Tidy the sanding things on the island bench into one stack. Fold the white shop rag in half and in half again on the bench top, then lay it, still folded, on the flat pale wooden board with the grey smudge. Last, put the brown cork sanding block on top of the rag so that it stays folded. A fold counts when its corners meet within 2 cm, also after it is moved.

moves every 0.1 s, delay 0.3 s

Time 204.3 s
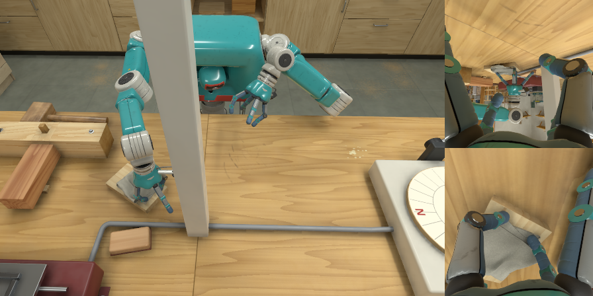C549 R449687370500600495429497430039t500474623i592500612m500526623r404500608e429642442 L518658425448573455585548479071t500543623i596500608m500458623r408500612e602664453

Rm500503500
Rm500498500
R500499501
hold
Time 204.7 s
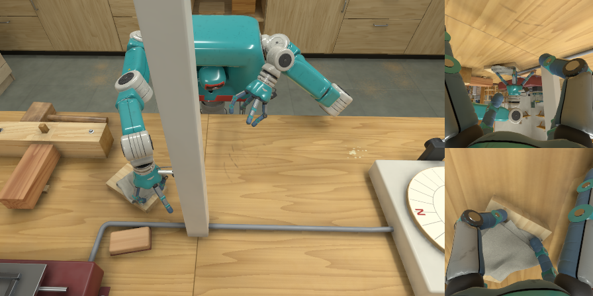C549 R449687370500600495429497430049t500471623i592500612m500533623r404500608e429642442 L518658425448573455585548479071t500543623i596500608m500458623r408500612e602664453

Ri502500498
Rm500499500
Rt500499500i504500496
R500497501
R500495501t500501500m500498500
R499495500t500504500m500495500
R498496500m500495500
R498497500t500504500m500495500
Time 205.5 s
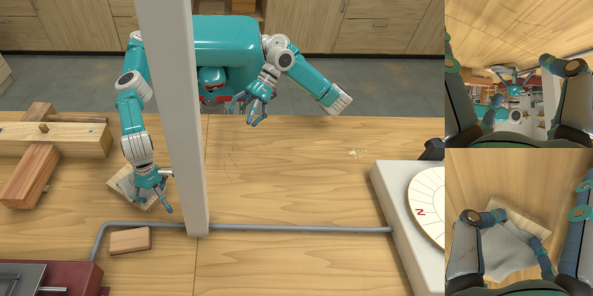C549 R448687370500600495429497430048t500469623i592500612m500531623r404500608e429642442 L518658425448573455585548479071t500543623i596500608m500458623r408500612e602664453

R497498500500498500500t500504500m500495500e507497501
R498499500t500502500m500499500e506497501
R499499500t500504499i503500497m500493498r501500501
R499500500t500501500i504500496m500499500r500500501
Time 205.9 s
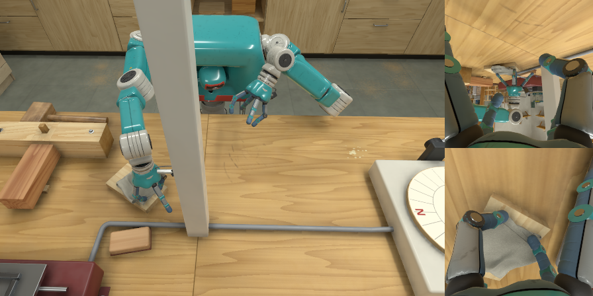C549 R448686370500600495429497430041t500473623i592500612m500527623r404500608e431641442 L519658425448573455585548479071t500543623i596500608m500458623r408500612e602664453

R499501501t500504498i503500497m500492497r501500501
R500501501t500499500i504500496m500501500r500500499
R500501501t500503499i503500497m500495498r501500501e493505499
R500501501t500506498i501500500m500491496r502500502
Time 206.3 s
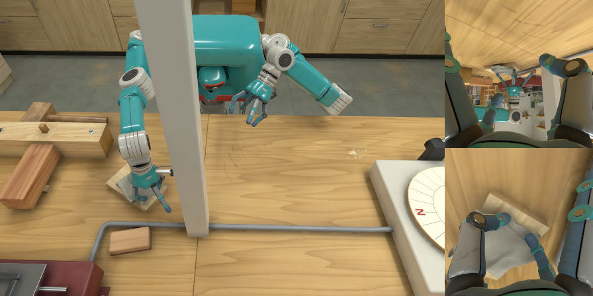C549 R447686369501600495430497429031t500477622i592500612m500521622r404500608e433640443 L518658425448573455585548479071t500543623i596500608m500458623r408500612e603664454

Rt500507498i497500502m500489496r504500504
Ri496500503m500494498r506500505
Rt500501501i495500504m500500501r506500504
Rt500498502i494500504m500503503r504500503
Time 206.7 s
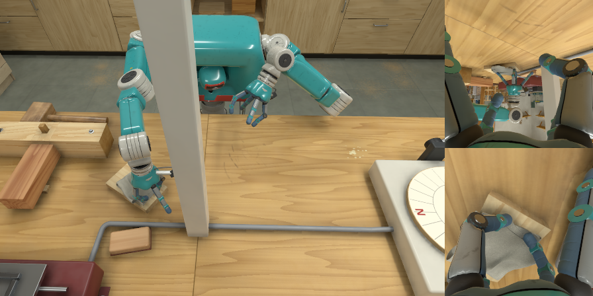C549 R447688369501600495430497429023t500480621i592500612m500516620r406500611e431641442 L518658425448573455585548479071t500543623i596500608m500458623r408500612e602664453

Ri498500502m500504503
Ri501500499
Rr497500498
Ri503500498r496500497
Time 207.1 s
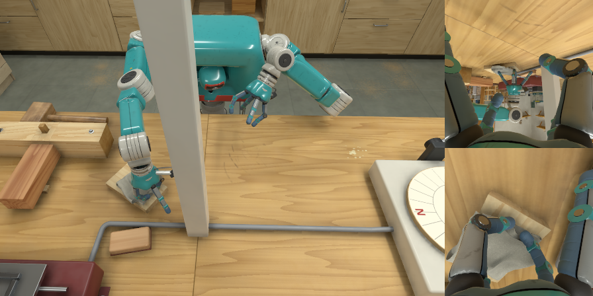C549 R447688369501600496430497429015t500484621i587500616m500512620r413500616e431641442 L518658425448573455585548479071t500543623i596500608m500458623r408500612e602664453

R500499501t500498501i504500497m500503501r496500496
R500500501t500495501i506500495m500508502r496500497
R500500502t500493501i506500495m500511502r496500497
R501500502500499499500i506500495
R501500502t500492501m500512501r497500497
R502500503500499499500t500492501m500511501r497500497
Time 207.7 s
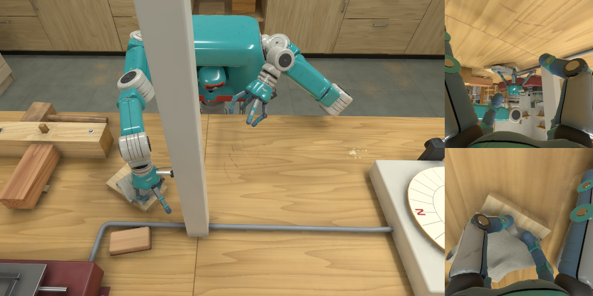C549 R447688369501600495430497429021t500481622i590500613m500516622r411500614e431642442 L518658425448573455585548479071t500543623i596500608m500458623r408500612e602664453

R502500504500498499500t500492501m500512501r497500497
R501500504t500492501m500511501r498500498
R502501504500499499500
R502501504499499499500t500494500m500508501r498500498
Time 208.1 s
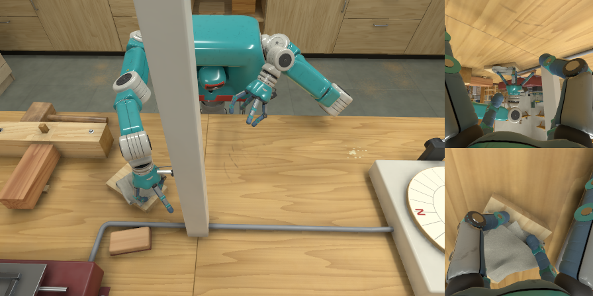C549 R448688370502600495431498428039t500473623i596500609m500526622r408500612e427643442 L519658425448573455585548479071t500543623i596500608m500458623r408500612e602664453

Rt500495500
R501501503500499500500t500503499m500497499r495500495
Rt500510498i498500502m500487497r496500497
R501501503501499499500t500515496i495500504m500479494r499500499
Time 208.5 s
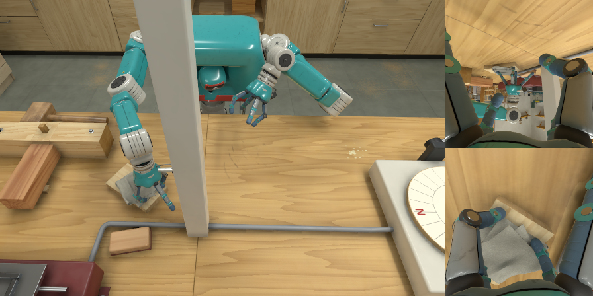C549 R449687371503600494432498426054t500467623i596500609m500535623r409500613e422646441 L519658425448573455585548479071t500543623i596500608m500458623r408500612e602664453

R500500502t500514496i494500505m500481494r503500502
Rt500508498i495500504m500490497r505500504
Rt500502501i495500504m500499502r505500504
Rt500499502i495500504m500503503r506500504
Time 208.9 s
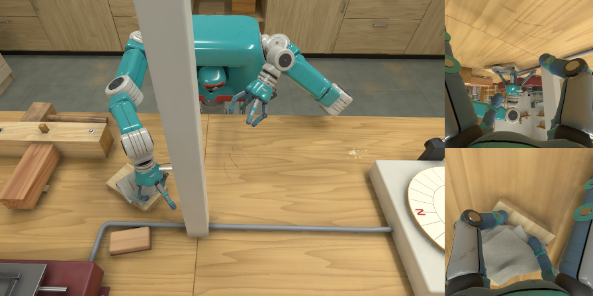C549 R449688372503600495433498426037t500475621i594500610m500525620r408500612e420647441 L518658425448573455585548479071t500543623i596500608m500458623r408500612e602664453

R500498501t500498502i495500503m500505503r502500501
R500494501t500499502i499500500m500504503r499500499
R500491501t500499501i503500498r500500499
R500489500499500500500t500499501i502500498m500502501
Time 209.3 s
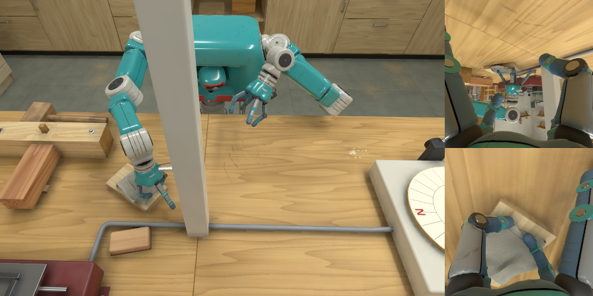C549 R449688372504600495433499425022t500482620i589500615m500517619r412500615e420647441 L518658425448573455585548479071t500543623i596500608m500458623r408500612e602664453

R499489500t500502500i502500498m500498500r498500499
R498490498498501500500t500505498i500500499m500493497r499500500
R496493495498501500500t500498501i509500493m500502501r492500493
Rm500503502r493500494
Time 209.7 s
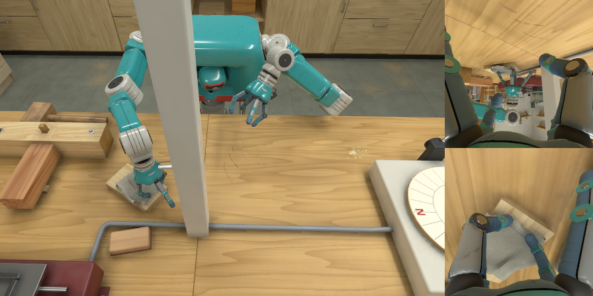C549 R449685372504600495433499425028t500480622i588500615m500521622r413500615e421645441 L518658425448573455585548479071t500543623i596500608m500458623r408500612e602664453

R500498500499500500500
R500499501m500501501
hold
R500499500
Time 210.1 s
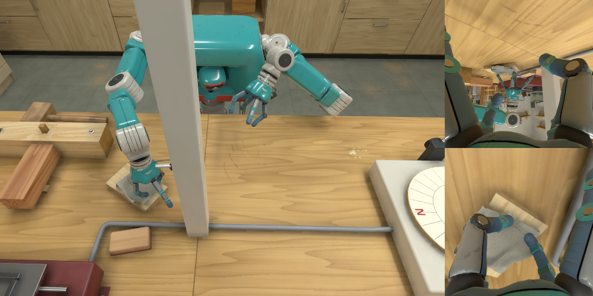C549 R448683370504600493433497426027t500480623i594500610m500521622r407500611e422643441 L518658425448573455585548479071t500543623i596500608m500458623r408500612e602664453

R499502498501499499500
R497504497
R498505499
R500505500500500500500
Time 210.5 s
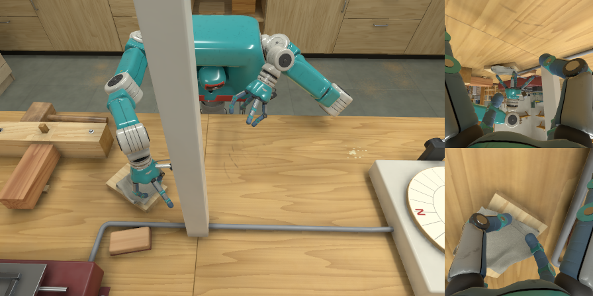C549 R448683370504600492433497426030t500479623i596500608m500522623r404500609e421644441 L518658425448573455585548479071t500543623i596500608m500458623r408500612e602664453

R500504501
R500502501
hold
hold
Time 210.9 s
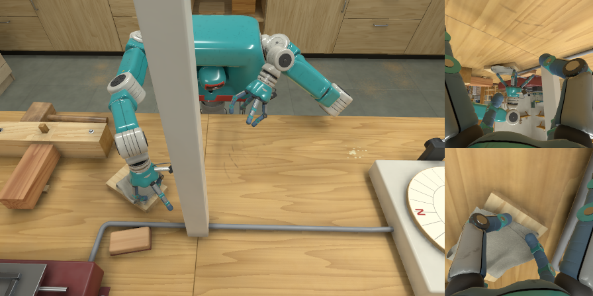C549 R447686369505600493433498426030t500479623i596500608m500522623r404500609e423644441 L518658425448573455585548479071t500543623i596500608m500458623r408500612e602664453

hold
R500499501
R501501501
R501503501
R501503501
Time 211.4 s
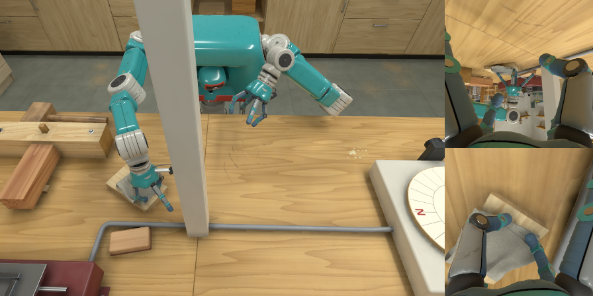C549 R447687369505600493433498426030t500479623i596500608m500522623r404500609e423644441 L518658425448573455585548479071t500543623i596500608m500458623r408500612e602664453

R500503501
hold
Rt500498501
R500502501
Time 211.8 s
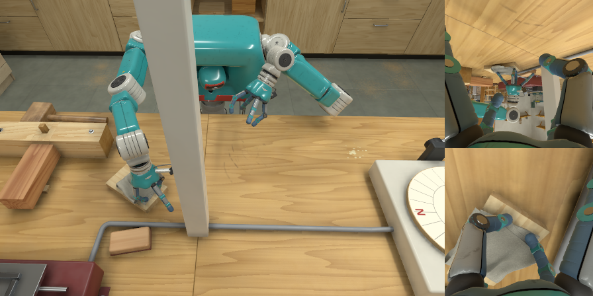C549 R448687369505600493433498426029t500479623i596500608m500522623r404500609e423645441 L518658425448573455585548479071t500543623i596500608m500458623r408500612e602664453

hold
hold
R500499501t500497501
hold
Rt500497501
Rm500501500
R500498501t500498501
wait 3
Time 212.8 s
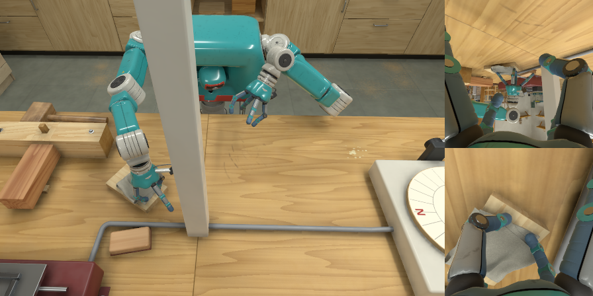C549 R448687369505600493433498426031t500478623i596500608m500522623r404500609e423645441 L518658425448573455585548479071t500543623i596500608m500458623r408500612e602664453

Rt500495500m500503500
Rt500491500m500507500
Rt500491500m500506500
Rt500493500
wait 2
Rt500502499m500497499
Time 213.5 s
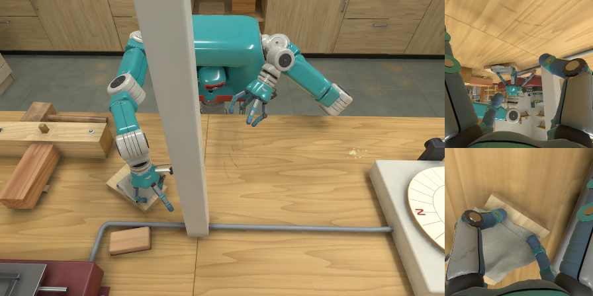C549 R448687369505600493433498426045t500469623i596500608m500527623r404500609e423645441 L518658425448573455585548479071t500543623i596500608m500458623r408500612e602664453

Rt500508498i497500503m500491497r503500502
Rt500512497i495500504m500485495r505500504
Rt500512497i495500504m500486495r505500504
Ri495500504r505500504
Rt500495502i499500501m500511504r501500501
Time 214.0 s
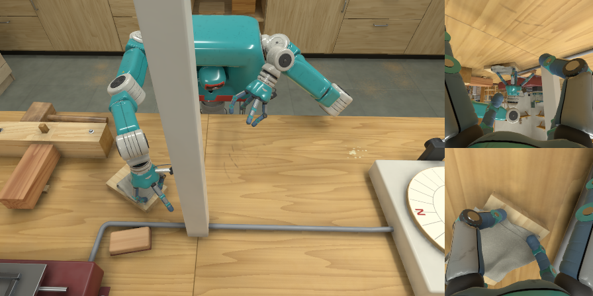C549 R448687369505600493433498426042t500470622i596500609m500525622r405500609e423645441 L518658425448573455585548479071t500543623i596500608m500458623r408500612e602664453

Rt500491503i505500496m500516505r495500496
Rr494500495
Rm500507502r495500496
Ri502500498
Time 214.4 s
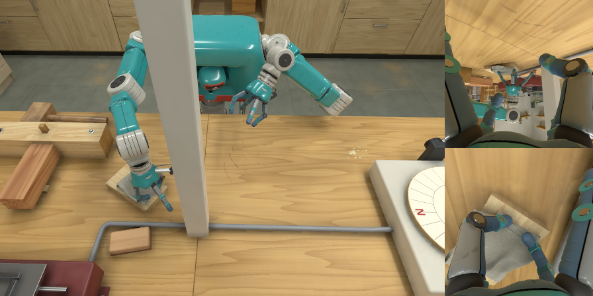C549 R448687369505600493433498426028t500477621i591500613m500518620r410500613e423645441 L518658425448573455585548479071t500543623i596500608m500458623r408500612e602664453

hold
Rt500498500m500502500
Rt500492500m500509500
Rt500492500
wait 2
